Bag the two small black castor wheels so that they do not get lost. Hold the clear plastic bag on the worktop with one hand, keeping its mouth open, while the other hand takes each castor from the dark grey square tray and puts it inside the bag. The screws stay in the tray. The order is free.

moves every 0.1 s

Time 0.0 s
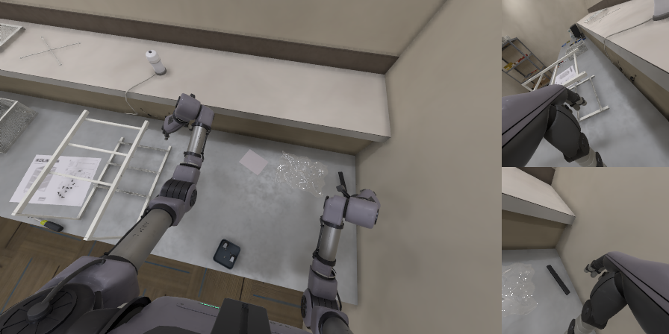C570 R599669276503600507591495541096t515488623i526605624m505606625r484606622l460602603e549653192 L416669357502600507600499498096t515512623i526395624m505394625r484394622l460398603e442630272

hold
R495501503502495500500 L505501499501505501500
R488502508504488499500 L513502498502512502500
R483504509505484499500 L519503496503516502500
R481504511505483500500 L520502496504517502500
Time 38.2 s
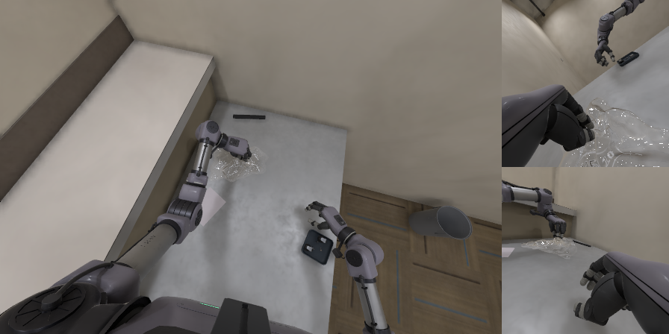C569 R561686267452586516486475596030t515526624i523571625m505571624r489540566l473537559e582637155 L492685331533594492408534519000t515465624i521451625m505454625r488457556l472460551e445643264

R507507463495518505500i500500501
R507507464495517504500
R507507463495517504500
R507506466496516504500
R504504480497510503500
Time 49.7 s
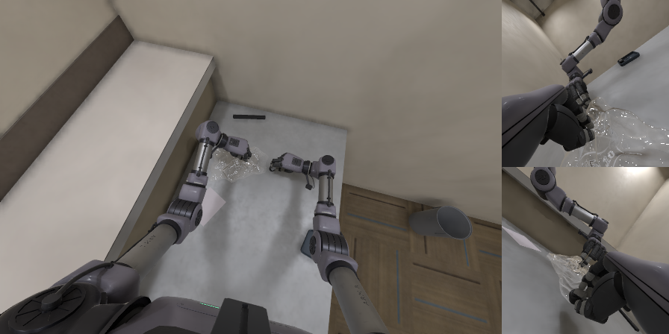C569 R527694325440578520426437525014t515529624i522561625m505556625r488543556l472540551e557644239 L492685331533594493408534519000t515465624i521451625m505454625r488457556l472460551e445643263

R488501504500500501500 L500499501500500498500
R481502507500500502500 L499497501500500497500
R478502508501499502500 L498497501499500497500
R479502508501499502500 L499497501499500497500
R478503508501499502500 L500497501500500496500
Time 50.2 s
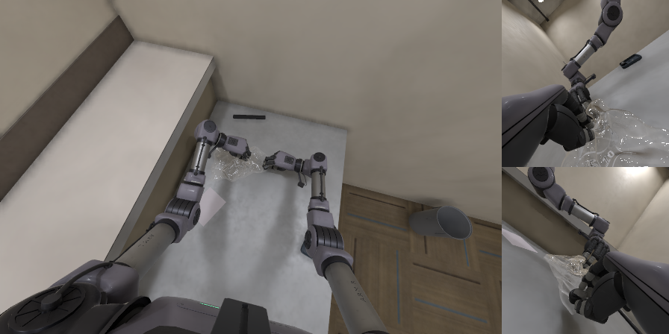C569 R519694327438576520428435524014t515529624i522561625m505556625r488543556l472540551e552641244 L492684331537593492409538519000t515465624i521451625m505454625r488457556l472460551e443643264

R480503507501499502500 L499498501500500497500
R481503506
R483504505500500501500
R483504504t501512497i500497499m500493497
R483505504
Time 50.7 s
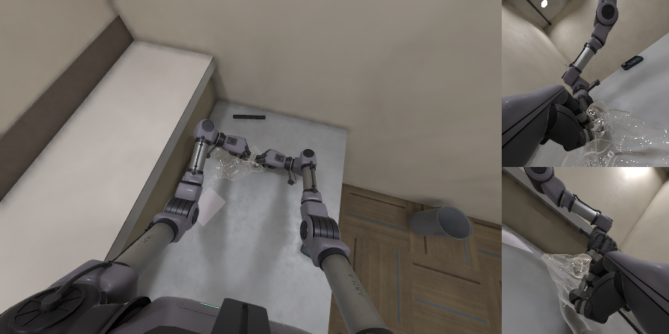C569 R507697331435574520430433522014t515529624i522561624m505556625r488543556l472540551e548636251 L492683332540591492411541519000t515465624i521451625m505454625r488457556l472460551e442643265

R483505504
R486504504500500501500
R493502502i500496499
Rt501513497i500495499m500492497
Rt501512497i500496499
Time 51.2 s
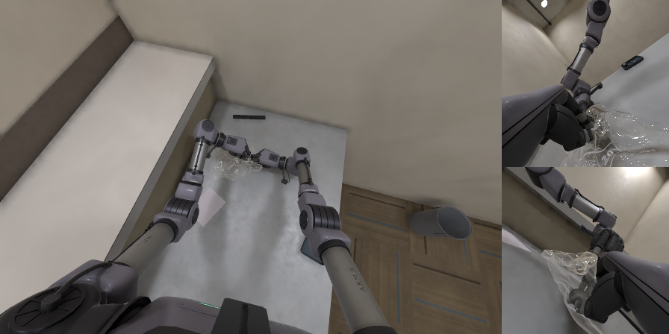C569 R501698332435573520430432522014t515530624i522561625m505557626r488543556l472540551e547630258 L492683332540591492411541519000t515465624i521451625m505454625r488457556l472460551e442643264

hold
Ri500495499
hold
R500500500
hold
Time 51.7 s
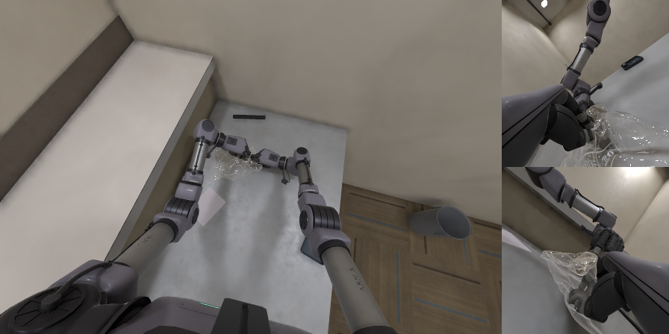C569 R501698332435573520430432522013t516530624i522561625m505557626r488543556l472540551e547630258 L492683332540591492411541519000t515465624i521451625m505454625r488457556l472460551e442643265

hold
hold
hold
hold
R500499500t500507498i500500499m500498498r500499502l500499502
Rt500498500i501506500m500508499r500499505l500499504
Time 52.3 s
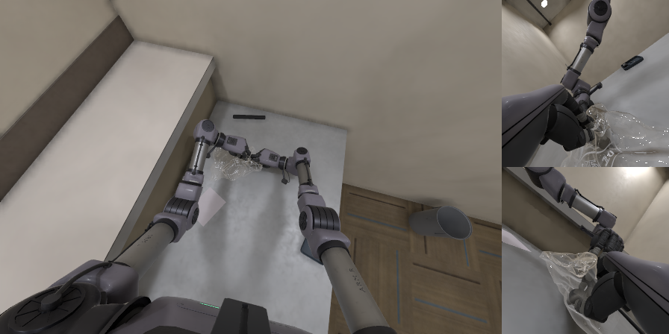C569 R501698332435573520430432522014t516530624i522562625m505558626r488542557l472539552e547631257 L492683332540591492411541519000t515465624i521451625m505454625r488457556l472460551e442643265

Rt499493500i501510500m500514499r500497507l501497506
Rt499492500i501509500m500513499r500498507l501498506
Rm500508500r500499505
Ri500502500m500502500
Rl500501501
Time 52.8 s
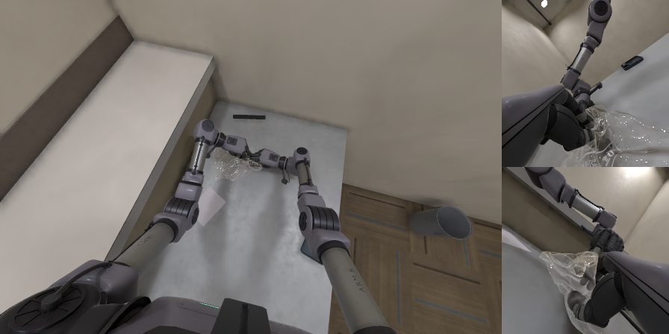C569 R501698332435573520430432522034t515523624i523571625m505571625r489540566l473537559e547631257 L492683332540591492411541519000t515465624i521451625m505454625r488457556l472460551e442643265

hold
R499499500
R500497500t501501500
R504495499t501506500i500498500m500498500r500500499l500500499
R510492497t501511498i500496499m500496499r500500497l500500497
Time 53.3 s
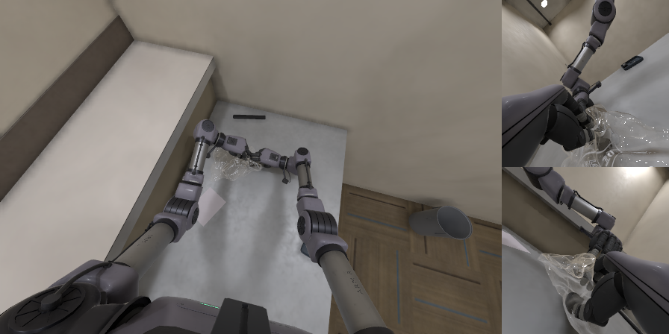C569 R503696332435573520430432522029t515526624i523570625m505570625r489540565l473538559e546634254 L492683332540591492411541519000t515465624i521451625m505454625r488457556l472460551e442643265

R520492495t501511498i500495500m500495499
R529492492500501499500t500506499r500500497l500500498
R537490489500502497500t499491502i500503501m500504501r500500503l500500503
R542490486499503495500l500500503
R543491483498505493500m500504501
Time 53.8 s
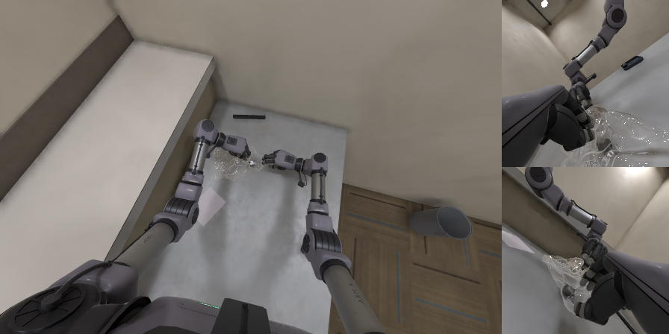C569 R519692328439576521428436525029t515526624i522570625m505570625r489540565l473538559e552643241 L492683332540591492411541519000t515465624i521451625m505454625r488457556l472460551e442643265

R539492483497505493500
R521496490498503496500
R507499498
R500500501
hold
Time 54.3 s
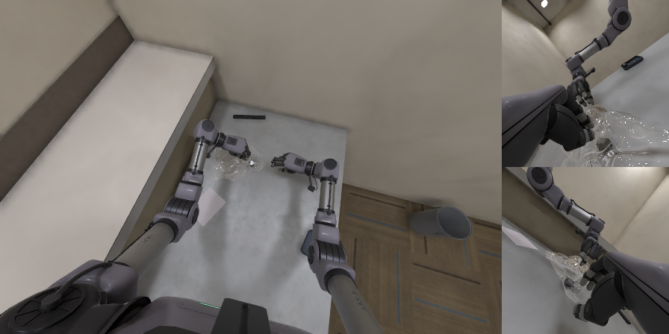C569 R530690323446581522425441530033t515523625i523571625m505571625r489540566l473538560e556648232 L492683332540591492411541519000t515465624i521451625m505454625r488457556l472460551e442643265

hold
hold
hold
hold
hold
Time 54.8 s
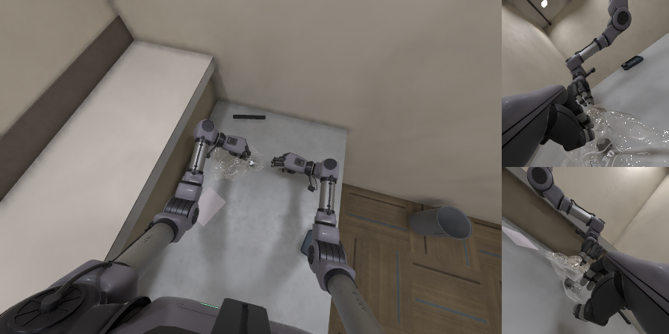C569 R530690323446581522425441530033t515523625i523571625m505571625r489540566l473538560e556648232 L492683332540591492411541519000t515465624i521451625m505454625r488457556l472460551e442643265

hold
hold
hold
hold
hold
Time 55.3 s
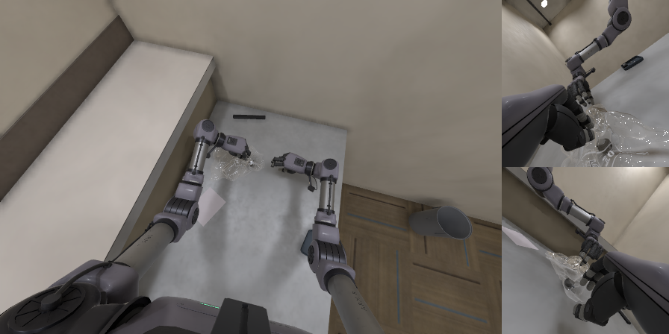C569 R530690323446581522425441530033t515523625i523571625m505571625r489540566l473538560e556648232 L492683332540591492411541519000t515465624i521451625m505454625r488457556l472460551e442643265

hold
hold
hold
R511498488496507499500
R521496476491513498500
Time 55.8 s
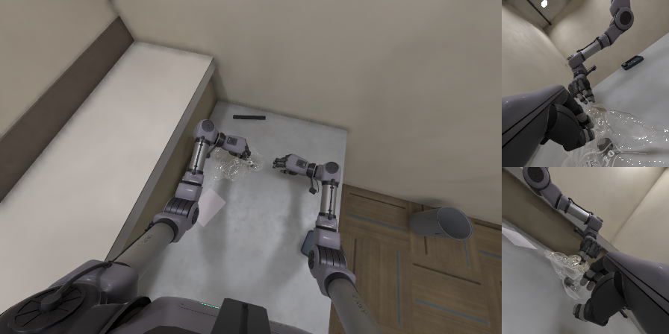C569 R533689320448583522426444538033t515523625i523571625m505571625r489540566l473538560e556649228 L492683332540591492411541519000t515465624i521451625m505454625r488457556l472460551e442643264

R524496469489514498500
R523496471490514499500
R522495473490515499500
R523495472489515498500
R523495471489514498500
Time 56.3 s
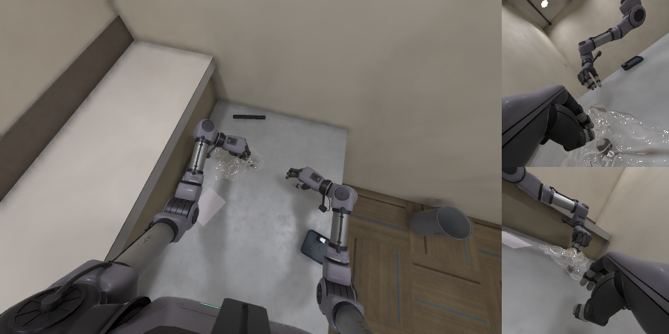C569 R545687305456588519438456565033t515523625i523571625m505571625r489540566l473538560e561654205 L492683332540591492411541519000t515465624i521451625m505454625r488457556l472460551e442643265

R523496472490514499500
R523496473490515499500
R523496472490515498500
R522498471490515499500
R521501469491515501500
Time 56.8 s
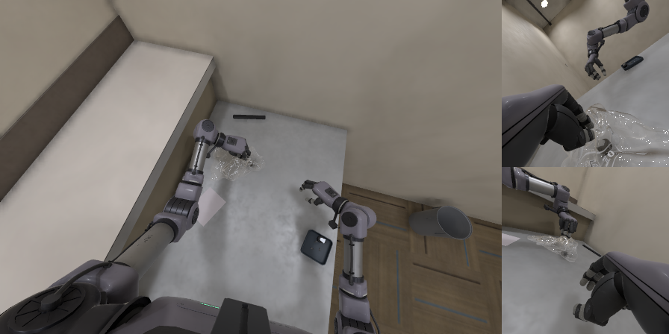C569 R559685288463592512462473588033t515523625i523571625m505571625r489540566l473538560e570652185 L492683332540591492411541519000t515465624i521451625m505454625r488457556l472460551e442643265

R519503468493516503500
R518503468494516503500
R518504468494516503500
R518504468493517503500
R518504468493517503500
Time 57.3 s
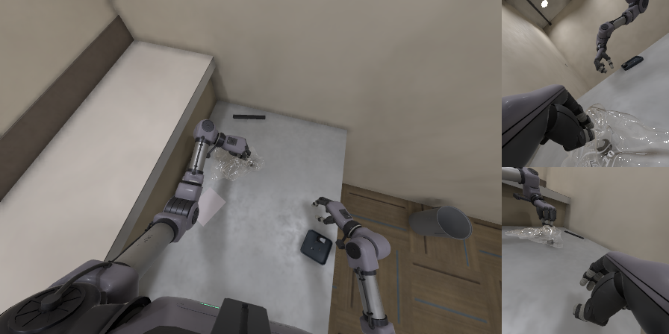C569 R568686272462592512489482598033t515523625i523571625m505571625r489540566l473538560e581641162 L492683332540591492411541519000t515465624i521451625m505454625r488457556l472460551e442643265

R518504467494517503500
R518504467494516503500
R518504467493517503500
R518504467493517503500
R516504470494515503500
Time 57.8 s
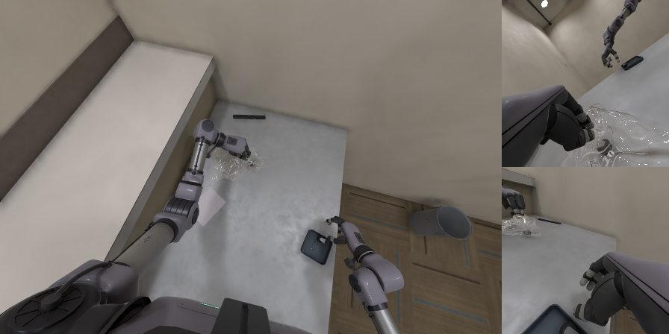C569 R579688252460591513524496597033t515523625i523571625m505571625r489540566l473538560e591623145 L492683332540591492411541519000t515465624i521451625m505454625r488457556l472460551e442643265

R510503482497510502500
R503501494
hold
hold
hold
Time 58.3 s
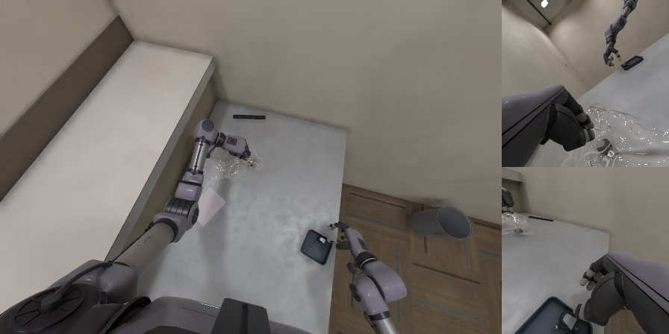C569 R581688249460590515530498595033t515523625i523571625m505571625r489540566l473538560e593618142 L492683332540591492411541519000t515465624i521451625m505454625r488457556l472460551e442643265

hold
hold
R499501498
R492507489501503499500
R485514480503506499500
R484516481502505499500
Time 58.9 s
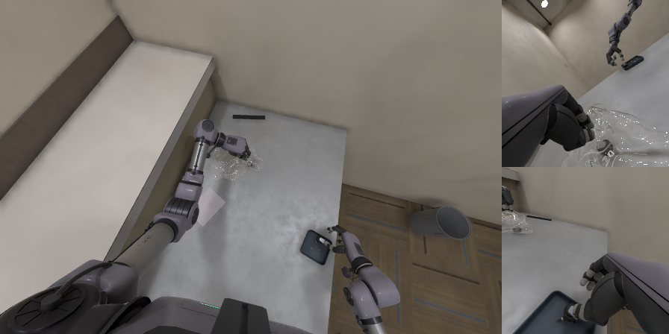C569 R579690246461591517533496594033t515523625i523571625m505571625r489540566l473538560e583621136 L492683332540591492411541519000t515465624i521451625m505454625r488457556l472460551e442643265

R491514487
R498510494
R499506495
R497504494
R496502493
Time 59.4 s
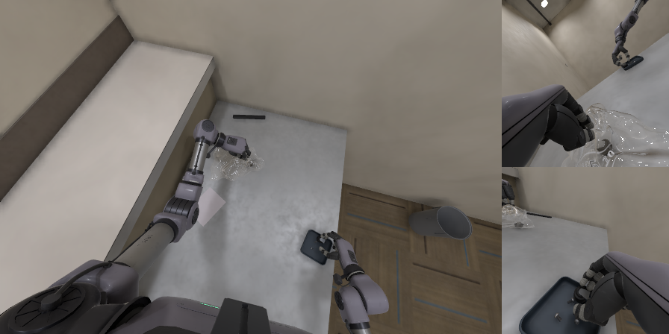C569 R575696240463591519536495593033t515523625i523571625m505571625r489540566l473538560e575622134 L492683332540591492411541519000t515465624i521451625m505454625r488457556l472460551e442643265

R496501493
R497502494
R499503497
R501504501
R501505503
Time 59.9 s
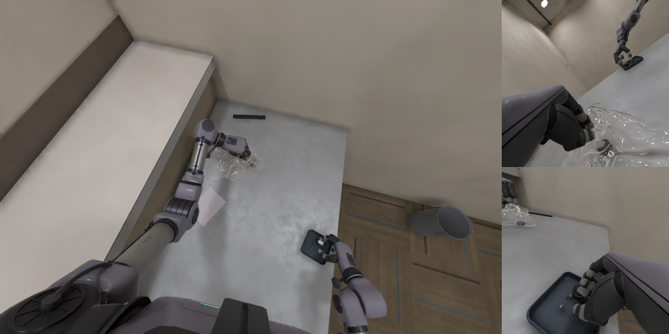C569 R574698238463591519536495593033t515523625i523571625m505571625r489540566l473538560e573622132 L492683332540591492411541519000t515465624i521451625m505454625r488457556l472460551e442643265

R501505503
R501503502
hold
Rm500503501
hold
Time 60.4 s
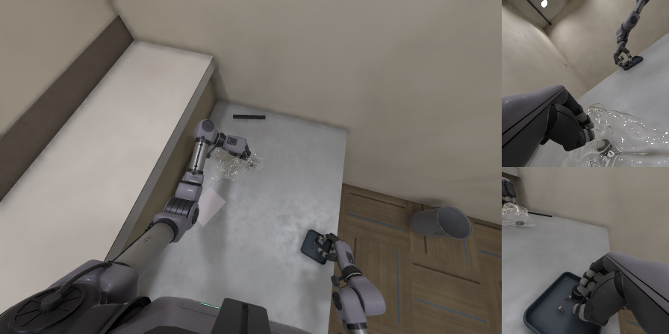C569 R574699239463591520536495593032t515523625i523571625m505569624r489540566l473538560e573623133 L492683332540591492411541519000t515465624i521451625m505454625r488457556l472460551e442643265

Rm500504502
hold
Rm500505502
hold
hold
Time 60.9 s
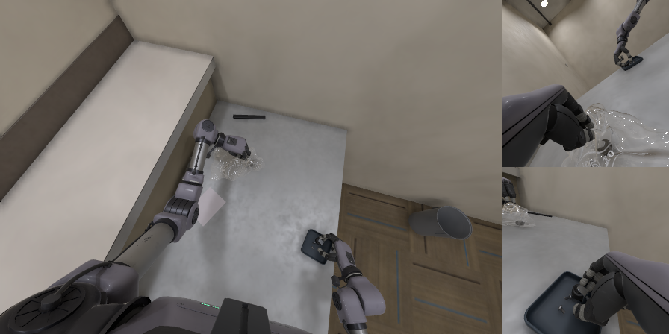C569 R574699239463591520536494593032t515523625i523571625m505570625r489540566l473538560e573623133 L492683332540591492411541519000t515465624i521451625m505454625r488457556l472460551e442643265

Rm500505501
hold
hold
hold
hold
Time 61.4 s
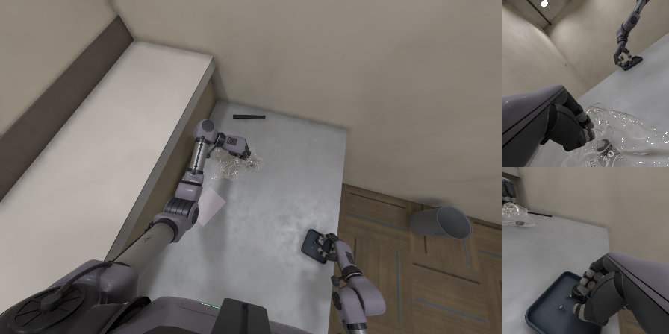C569 R574699239463591520536494593033t515523625i523571625m505571625r489540566l473538560e573623133 L492683332540591492411541519000t515465624i521451625m505454625r488457556l472460551e442643265

hold
hold
hold
hold
hold
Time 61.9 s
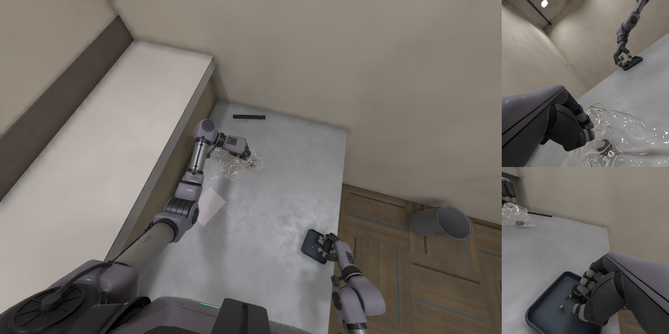C569 R574699239463591520536494593033t515523625i523571625m505571625r489540566l473538560e573623133 L492683332540591492411541519000t515465624i521451625m505454625r488457556l472460551e442643265

hold
hold
hold
hold
hold
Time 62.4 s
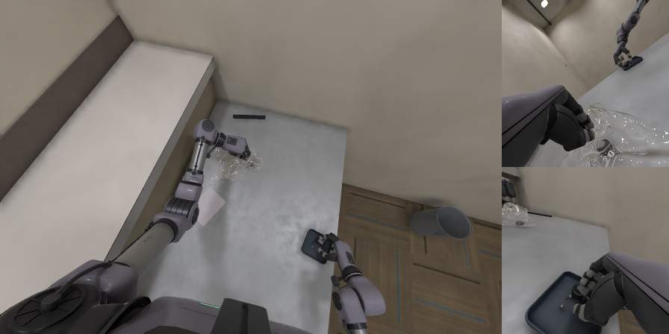C569 R574699239463591520536494593033t515523625i523571625m505571625r489540566l473538560e573623133 L492683332540591492411541519000t515465624i521451625m505454625r488457556l472460551e442643265

hold
hold
Rm500503502
Rm500502501
hold
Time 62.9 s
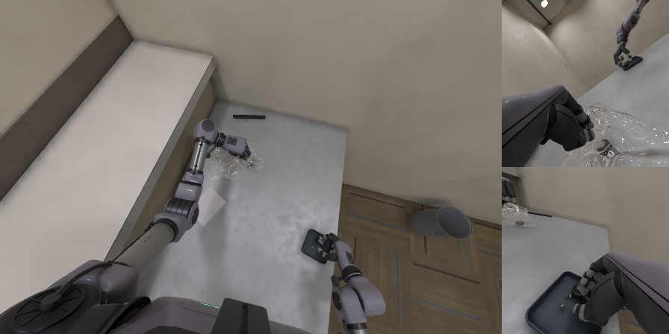C569 R574699239463591520536494593034t515523625i523571625m505572626r489540566l473538560e573623133 L492683332540591492411541519000t515465624i521451625m505454625r488457556l472460551e442643265

hold
hold
hold
hold
Ri500499499
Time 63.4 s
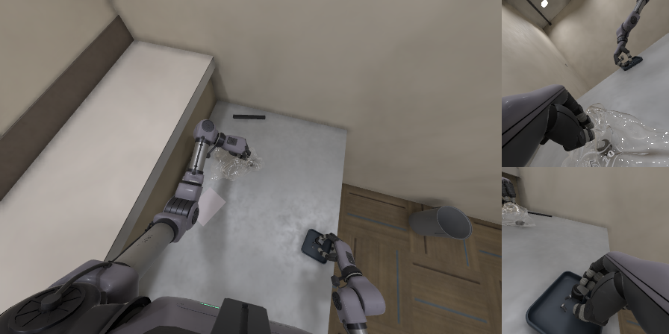C569 R574699239463591520536495593033t515523625i523571625m505571626r489540566l473538560e573623133 L492683332540591492411541519000t515465624i521451625m505454625r488457556l472460551e442643265

hold
hold
hold
hold
Ri500500501
